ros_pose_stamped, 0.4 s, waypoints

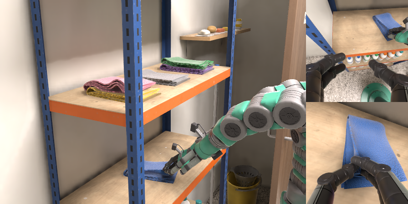R 627 -51 995, 74 -13 -66, 6 -96 26, 0, tips 0 -4 144, 12 -3 144, -12 5 147. L 467 238 1189, 62 -24 -75, -36 -93 0, 44, tips 0 31 145, 12 -30 147, -12 -30 147. Camera 246 1157 1671, 33 -90 -28, -94 -34 -1
right_pose: {position: {x: 0.6266, y: -0.0514, z: 0.9955}, orientation: {x: 0.907, y: 0.080, z: 0.400, w: 0.107}}
right_gripper: {position: 0.0000}
right_thumb: {thumb_x: 0.0000, thumb_y: -0.0035, thumb_z: 0.1443}
right_index: {index_x: 0.0115, index_y: -0.0034, index_z: 0.1442}
right_middle: {middle_x: -0.0115, middle_y: 0.0054, middle_z: 0.1470}
left_pose: {position: {x: 0.4672, y: 0.2384, z: 1.1886}, orientation: {x: 0.919, y: -0.169, z: 0.351, w: 0.065}}
left_gripper: {position: 0.0440}
left_thumb: {thumb_x: 0.0000, thumb_y: 0.0312, thumb_z: 0.1455}
left_index: {index_x: 0.0115, index_y: -0.0300, index_z: 0.1465}
left_middle: {middle_x: -0.0115, middle_y: -0.0298, middle_z: 0.1467}

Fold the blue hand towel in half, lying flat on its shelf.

right_pose: {position: {x: 0.6163, y: -0.0525, z: 1.0280}, orientation: {x: 0.920, y: 0.055, z: 0.386, w: 0.044}}
right_thumb: {thumb_x: 0.0000, thumb_y: 0.0255, thumb_z: 0.1237}
right_index: {index_x: 0.0115, index_y: -0.0232, index_z: 0.1312}
right_middle: {middle_x: -0.0115, middle_y: -0.0210, middle_z: 0.1309}
left_gripper: {position: 0.0444}
left_thumb: {thumb_x: 0.0000, thumb_y: 0.0315, thumb_z: 0.1455}
left_index: {index_x: 0.0115, index_y: -0.0304, index_z: 0.1465}
left_middle: {middle_x: -0.0115, middle_y: -0.0295, middle_z: 0.1469}
